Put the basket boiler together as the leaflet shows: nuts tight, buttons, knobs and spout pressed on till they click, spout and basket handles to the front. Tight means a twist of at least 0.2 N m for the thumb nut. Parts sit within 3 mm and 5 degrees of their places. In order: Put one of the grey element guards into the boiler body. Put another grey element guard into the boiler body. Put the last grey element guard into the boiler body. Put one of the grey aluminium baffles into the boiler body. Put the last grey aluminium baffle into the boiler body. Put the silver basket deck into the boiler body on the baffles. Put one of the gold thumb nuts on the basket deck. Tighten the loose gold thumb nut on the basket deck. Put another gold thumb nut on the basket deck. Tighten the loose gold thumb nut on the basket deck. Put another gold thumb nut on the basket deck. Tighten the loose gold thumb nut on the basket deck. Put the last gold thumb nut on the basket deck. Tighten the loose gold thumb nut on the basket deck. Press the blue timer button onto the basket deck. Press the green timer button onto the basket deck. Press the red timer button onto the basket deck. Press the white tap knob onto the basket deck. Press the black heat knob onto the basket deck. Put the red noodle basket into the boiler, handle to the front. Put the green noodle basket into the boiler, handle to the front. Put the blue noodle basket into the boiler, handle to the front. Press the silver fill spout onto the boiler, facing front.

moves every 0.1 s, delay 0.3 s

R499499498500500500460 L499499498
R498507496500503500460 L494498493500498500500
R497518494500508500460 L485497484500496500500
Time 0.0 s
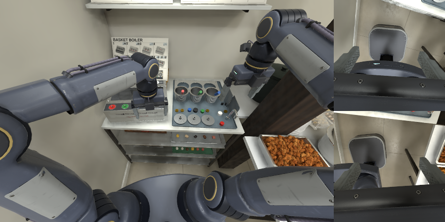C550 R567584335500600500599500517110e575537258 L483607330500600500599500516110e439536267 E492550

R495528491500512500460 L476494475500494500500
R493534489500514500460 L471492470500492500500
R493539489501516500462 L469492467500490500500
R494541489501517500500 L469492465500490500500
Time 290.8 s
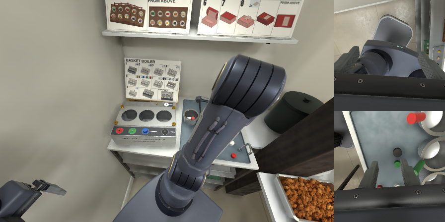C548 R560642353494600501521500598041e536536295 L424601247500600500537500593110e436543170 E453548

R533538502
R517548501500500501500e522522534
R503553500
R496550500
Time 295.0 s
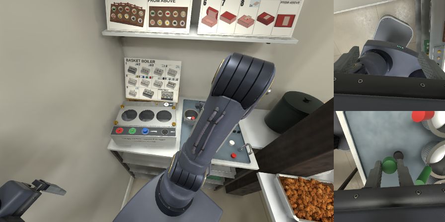C548 R558653353492600502521500598027e539538303 L424601247500600500537500593110e436543170 E453548

R444493498
R443493497
R445494497
R445494497
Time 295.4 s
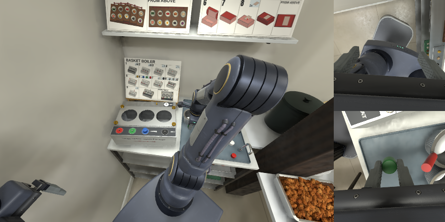C548 R531650352492600502521500598027e538536296 L424601247500600500537500593110e436543170 E453548

R444494497
R444494497
R445494498501500501500
R443492499
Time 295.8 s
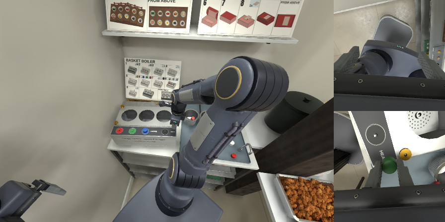C548 R508647351492600502521500598027e539536297 L424601247500600500537500593110e436543170 E453548

R444492500
R443492500
R445494499
R446497498
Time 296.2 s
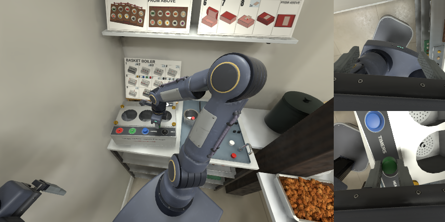C548 R484644349492600503520499598027e538539307 L424601247500600500537500593110e436543170 E453548

R448502498
R454510497e471517534
R461519496
R478524498
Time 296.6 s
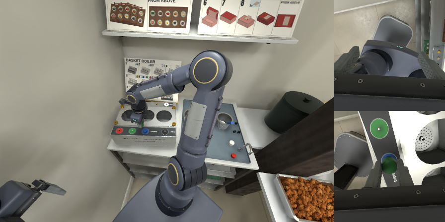C548 R461643349492600503520499598027e530544322 L424601247500600500537500593110e436543170 E453548

R492524499
R500514499
hold
R501500499
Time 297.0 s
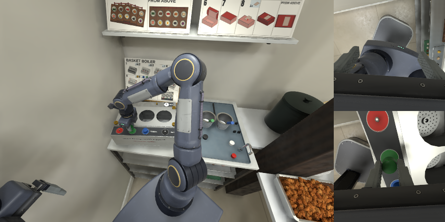C548 R448650347492600502520499598027e518551334 L424601247500600500537500593110e436543170 E453548

hold
hold
hold
R501499500
R502500500
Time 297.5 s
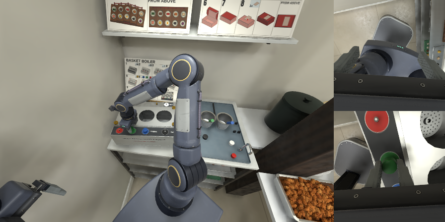C548 R447654348492600503521499598027e516552336 L424601247500600500537500593110e436543170 E453548

R502501500
R502503499
R501504499
R501504499
R501504499
R501504499
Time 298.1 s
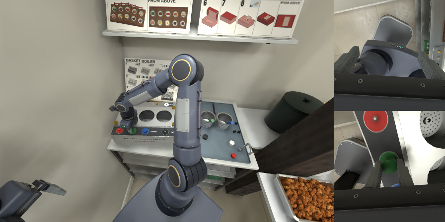C548 R447655348492600503520499598027e516552336 L424601247500600500537500593110e436543170 E453548

R500504500
R500503500
R500503500
hold
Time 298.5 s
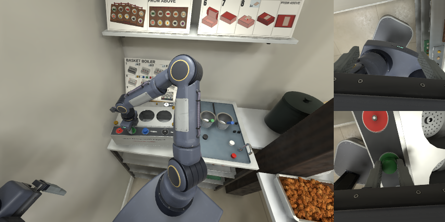C548 R448657348492600503521499598027e515553336 L424601247500600500537500593110e436543170 E453548

hold
R500500500
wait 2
L501499499
R501499499 L501498499
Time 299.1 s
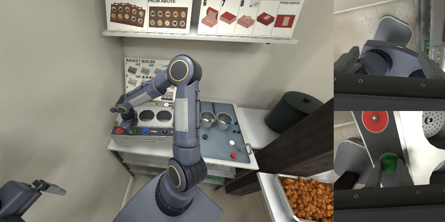C548 R447657348492600503520499598027e515553337 L424601247500600500537500593110e436543170 E453548

hold
hold
L501500499
R501499499500500500514
R501499499500500500512
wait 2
